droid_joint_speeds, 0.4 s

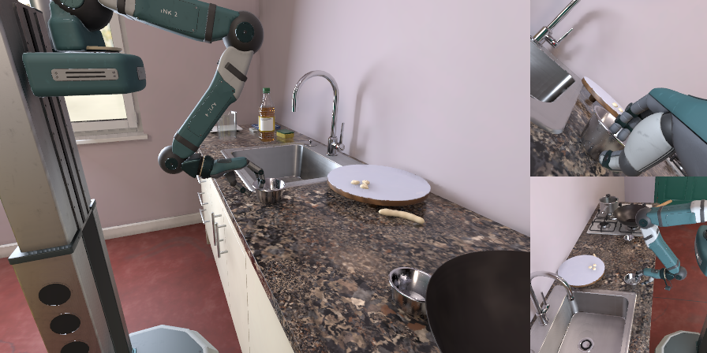R joints 10 94 125 -112 0, 410 -44 45, 57 -10 -82, 80 -14 58, 26, tips 15 26 124, 21 67 125, 4 67 125. Torso joints 936. Camera 194 -773 371, 31 88 -36, 94 -33 -1

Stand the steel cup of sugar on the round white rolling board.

[0.00, 0.01, -0.04, 0.02, 0.00, 0.76, 0.000, 0.006, 0.000, 0.000, -0.005, 0.000, 0.000, -0.006, 0.000, 0.000]
